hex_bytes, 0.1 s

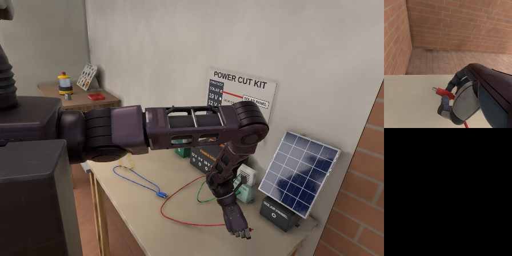R 217 567 531, 43 89 15, 16 9 -98, 2, tips 15 27 90, 16 47 91, 6 37 54, -8 35 48, -18 35 44. Base. Camera 639, 3 37 93, 100 -8 0

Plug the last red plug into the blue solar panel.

8D979D8588B27DD710FFF800800800800800800800800800800800800800800800800800800
